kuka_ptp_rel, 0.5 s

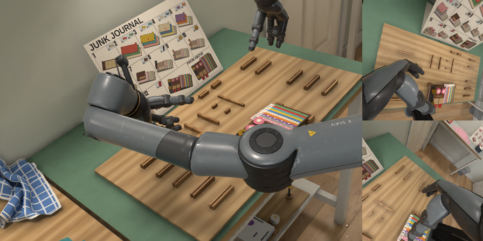R joints 102 55 -85 85 -79 105 -31, 537 -103 1010, 7 33 -94, -17 -92 -34, 96, tips 17 -13 122, 29 105 124, 6 107 125, -13 41 67. L joints 69 56 -55 42 -62 101 -140, 612 227 986, -58 -74 -34, -51 1 86, 83, tips 17 3 123, 28 -96 125, 6 -97 125, -13 -40 67. Torso joints 560. Base. Camera 117 865 1581, 49 -63 -61, -84 -52 -14

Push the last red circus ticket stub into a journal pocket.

END
